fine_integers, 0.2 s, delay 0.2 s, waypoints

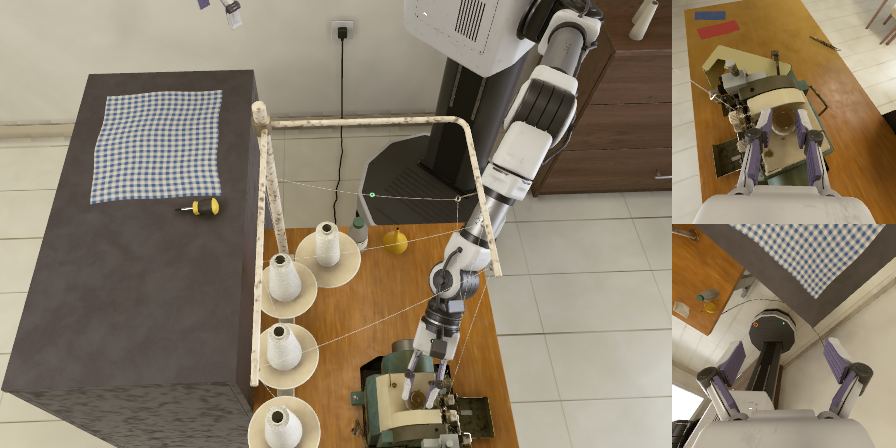R 584 -275 469, 0 9 -100, -5 -100 -9, 96. L 824 473 194, 72 31 -62, 40 -92 0, 30. Camera 1110 536 1196, -38 -36 -85, -68 73 0
58416,-27510,46898,-30537,731,64,9600,82387,47263,19395,-26181,-5406,-12744,2991

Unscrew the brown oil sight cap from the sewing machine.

58449,-27603,46860,-30612,729,-8,9600,82602,47144,19290,-23975,-9212,-11750,0
